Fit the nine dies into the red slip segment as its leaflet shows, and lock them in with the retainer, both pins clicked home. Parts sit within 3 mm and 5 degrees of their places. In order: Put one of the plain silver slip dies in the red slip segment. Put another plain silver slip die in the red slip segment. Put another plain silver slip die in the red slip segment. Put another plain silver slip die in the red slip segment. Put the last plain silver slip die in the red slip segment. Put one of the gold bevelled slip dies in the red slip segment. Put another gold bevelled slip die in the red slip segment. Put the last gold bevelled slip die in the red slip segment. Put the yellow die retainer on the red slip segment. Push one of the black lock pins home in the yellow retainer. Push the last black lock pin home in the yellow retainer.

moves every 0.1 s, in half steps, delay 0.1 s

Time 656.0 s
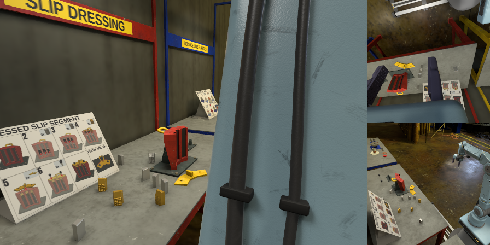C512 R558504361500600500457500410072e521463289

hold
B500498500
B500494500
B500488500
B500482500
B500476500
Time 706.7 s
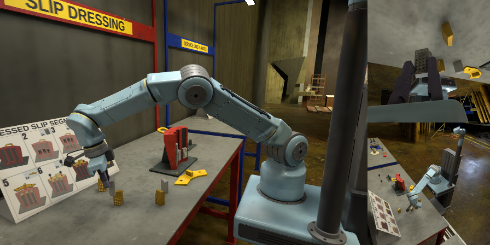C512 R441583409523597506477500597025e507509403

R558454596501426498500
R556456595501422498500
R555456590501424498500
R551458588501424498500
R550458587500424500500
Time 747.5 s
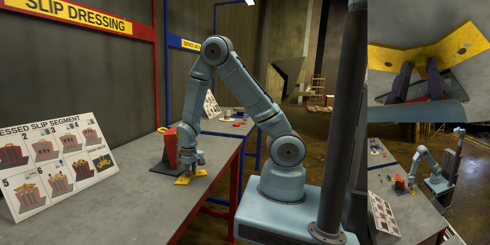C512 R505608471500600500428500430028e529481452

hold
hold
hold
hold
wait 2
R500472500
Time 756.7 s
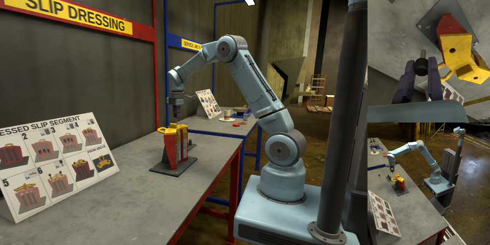C512 R493555529500600501557500418021e546478472

R520484449
R514502462
R507514480
R501518493
R501512498
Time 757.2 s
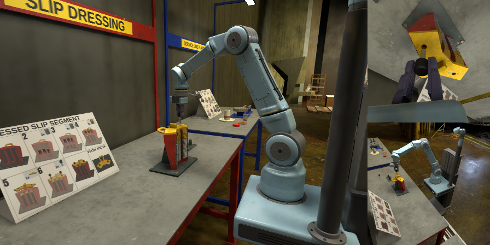C512 R498552516501600500556500417021e553472463

R500504500
R500500500
hold
hold
R500508500
R500514500499500502500
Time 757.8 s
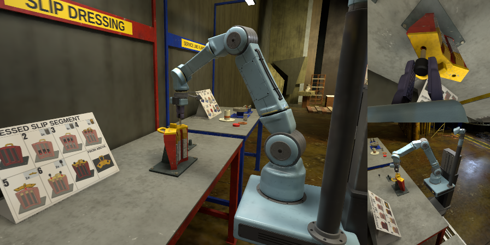C512 R498554516501600500557500418021e552472463

R498518499
R500520500
R500524500
R500528500
R501532498
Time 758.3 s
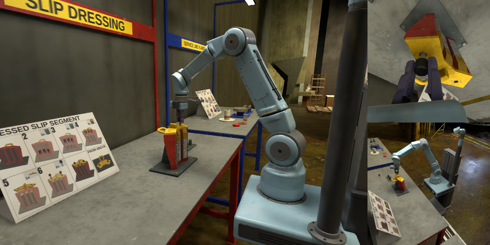C512 R498558516500600500557500418021e551473465

R501534498
R500532500
R500528500
hold
hold
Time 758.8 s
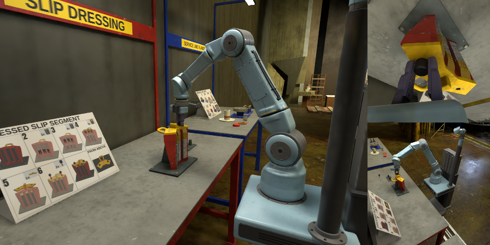C512 R498563516500600500556500417021e550474466

R500510500
R500500500
R498498499
hold
hold
R500500500500500500514
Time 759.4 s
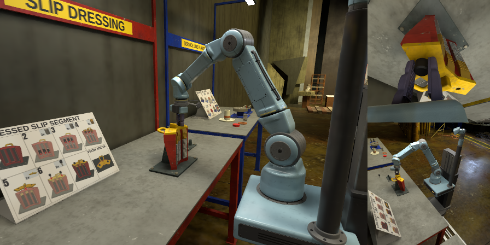C512 R498563516500600500556500417021e550474466

R500500500500500500511
hold
R500502500
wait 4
R501478498
R503458500
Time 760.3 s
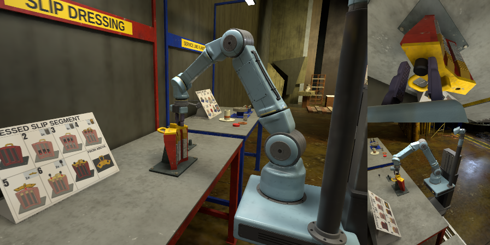C512 R498563516500600500556500417032e550474466

R504454511503496500500
R501470530503490497505
R500496562504484495500
R501522592506476492500
R502540606509466489497
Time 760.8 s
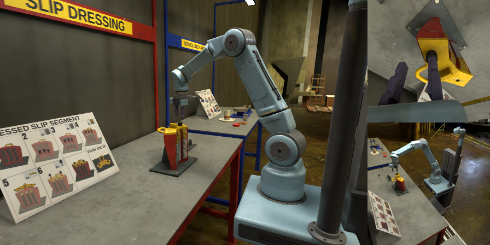C512 R498555523502600502562500422037e550474468

R500552612513458488500
R497556612515454489500
R497556612517452489500
R497556615521450491500
R494554613519452493500
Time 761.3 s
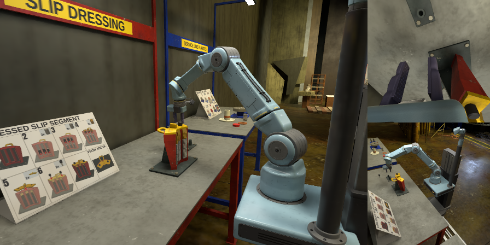C512 R498568553510598516587499451034e542489486

R494554613521454494500
R493556614521454497500
R492556611518456500500
R496554601516464500500
R496550586513472500500
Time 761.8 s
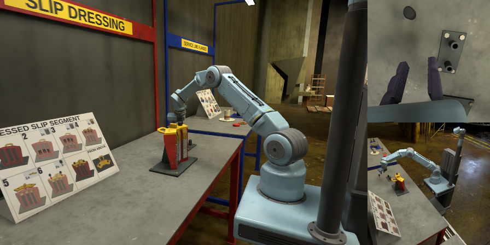C512 R496583583503593536600500492034e540506503

R496542567510482501500
R497530544506490502500
R497520526
R498510512502498501500
hold
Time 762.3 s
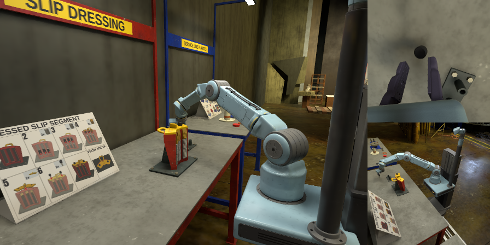C512 R496594599497591542600500507034e541521514

hold
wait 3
R498498499
hold
R498500499
hold
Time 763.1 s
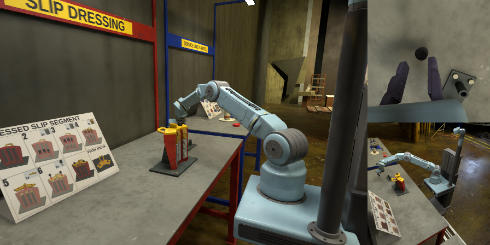C512 R495594599497591542600500507034e540521514

hold
hold
R499510507
R500522513
R500528516
R500526513
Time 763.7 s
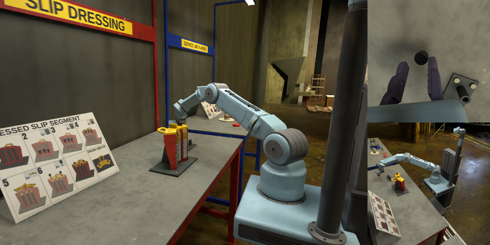C512 R495597601497591542600500507034e540524515

R498520509
R499514507
R500506503
hold
hold
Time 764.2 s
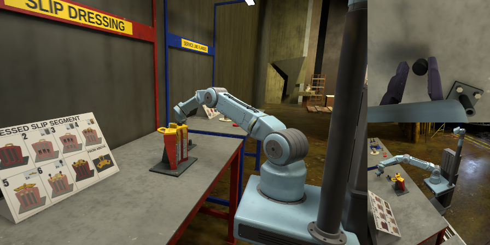C512 R495601603497591542600500507034e540529517

R500500500500500500466
hold
hold
hold
hold
hold
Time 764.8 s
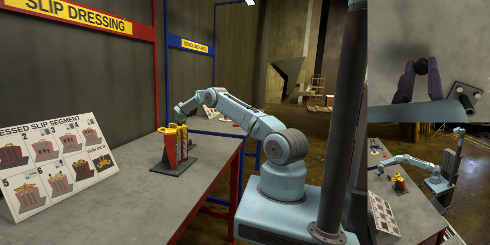C512 R495601603497591542600500507021e540529517

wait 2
R501482480
R503462463
R503432463
R503414471
R500406466
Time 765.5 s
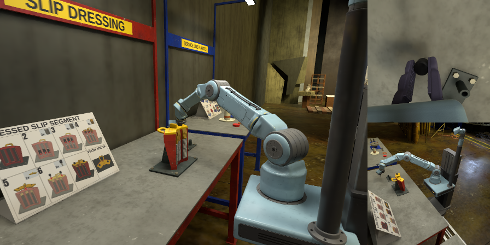C512 R495593597497590543600500508021e541519512

R496416452e500432453
R492428428e499422439
R492440407
R490448394
R489456389
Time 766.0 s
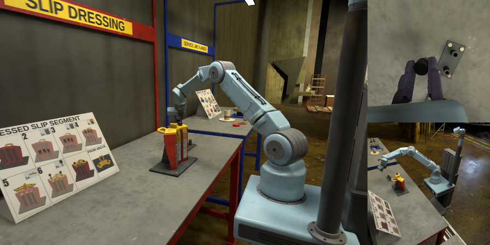C512 R494571581496590542600500508021e543498498

R489458389
R489458389
R489458386
R489460386
R489460386
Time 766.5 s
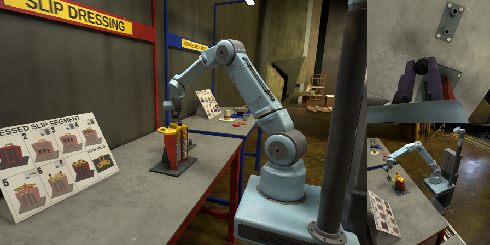C512 R491559550496590543600500508021e546480475

R488458388
R488458388
R488460388
R488462388
R488466390
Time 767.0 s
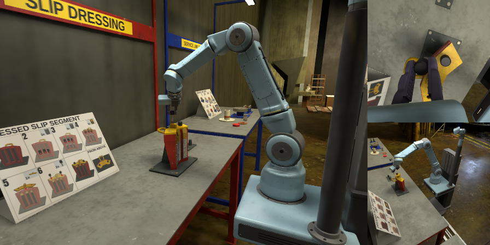C512 R488548519496590542600500508021e553470456

R489482402
R489504417
R492528444
R496542468
R499540486
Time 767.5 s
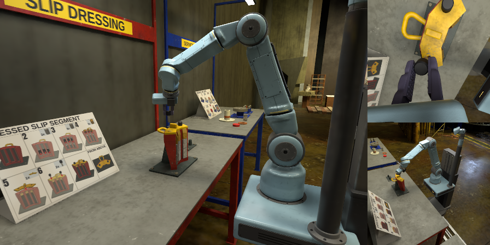C512 R486546494497591542600500507021e557466447

R501528496499500502500
R501512498
hold
hold
hold
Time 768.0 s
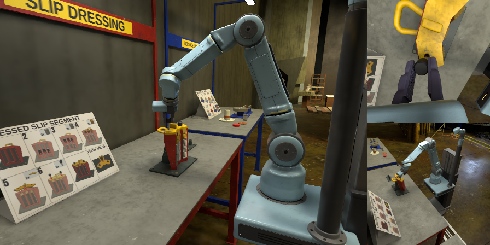C512 R486552492496591542600501507021e555467447

R500508503
R500516503
R502520501
R502518501
R503524500
R500530500
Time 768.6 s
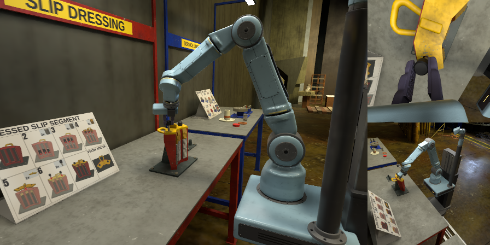C512 R486556493496591542600501507021e554468448

R500532500
R498532499
R498532499
R498526499498498499500
R498520499
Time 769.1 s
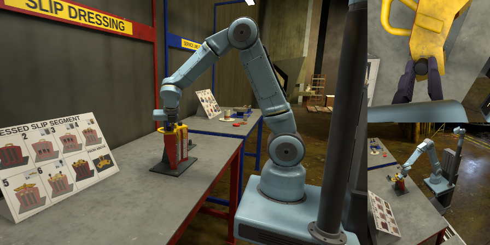C512 R486562493496590542600501507021e551469448

hold
hold
R500508500
R500498500
R498496499
hold
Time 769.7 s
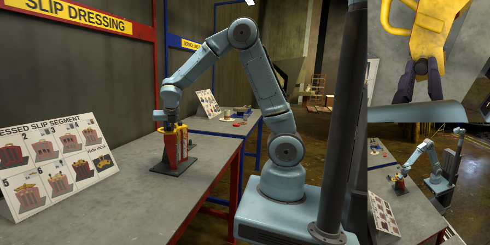C512 R486562493496591542600501508021e551469449

hold
R500498497499500502515
R500500497499500502511
hold
hold
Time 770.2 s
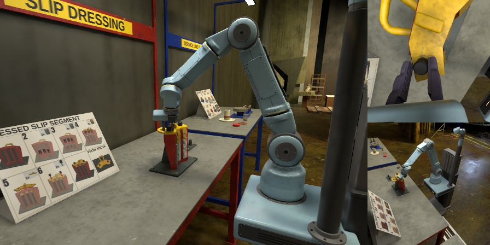C512 R486562493496591541600501508027e551469449

hold
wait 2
R502482494
R509464486
R522446480
R536438476500500500540
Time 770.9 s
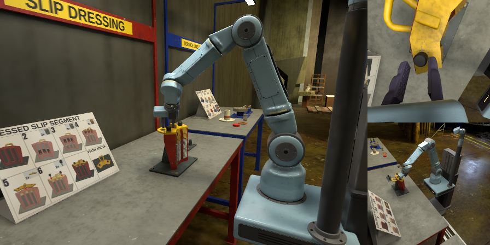C512 R488557491496591541600501508032e554468447

R548434475
R550438474
R546452479
R538464483
R526474488
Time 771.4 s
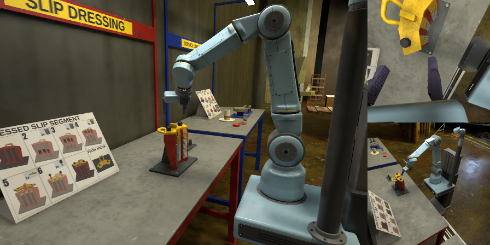C512 R500541484495591541600502508072e572462440

R516484493
R507494498
R503498500
hold
hold
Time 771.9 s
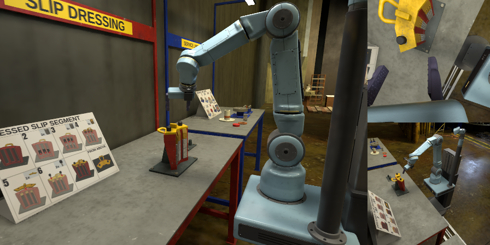C512 R503538483495591541600501508072e577461438

hold
hold
hold
hold
hold
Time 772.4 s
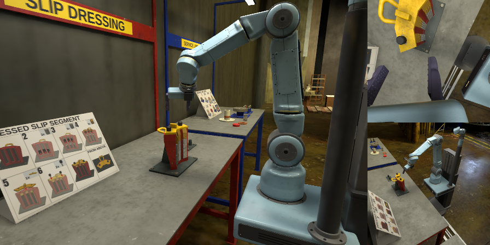C512 R503538483496591541600501508072e577461438

hold
hold
hold
hold
hold
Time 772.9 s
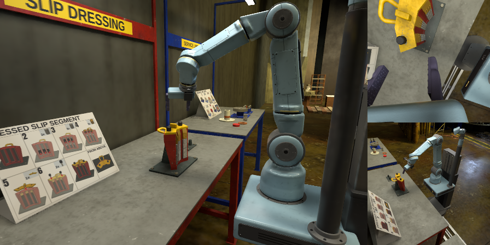C512 R503538483496591541600501508072e577461438

done
